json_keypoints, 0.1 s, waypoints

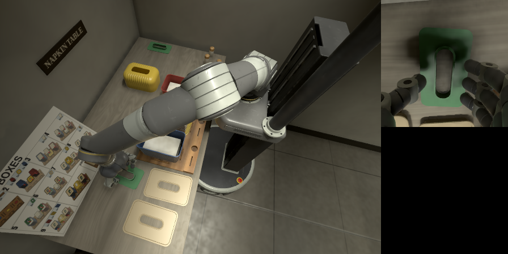R 503 433 51, 0 0 -100, -10 -99 0, 56, tips 0 -41 176, 30 38 178, 0 38 178, -30 38 178. Base. Camera 204 553 836, 7 -48 -88, -96 -26 7
{"arm": {"points": [502.6, 432.8, 171.1, 507.1, 470.6, 51.1, 499.1, 394.9, 51.1], "thumb": [0.0, -41.0, 175.6], "index": [30.3, 38.1, 177.9], "middle": [0.0, 38.4, 177.9], "ring": [-30.3, 38.4, 178.1]}, "base": [0.0, 0.0, 0.000]}

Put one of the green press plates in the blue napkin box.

{"arm": {"points": [502.2, 432.5, 167.2, 506.7, 470.5, 47.3, 498.7, 394.4, 47.2], "thumb": [0.0, -41.4, 175.5], "index": [30.3, 38.4, 177.9], "middle": [0.0, 38.7, 177.9], "ring": [-30.3, 38.1, 178.2]}, "base": [-0.2, 0.1, -0.001]}
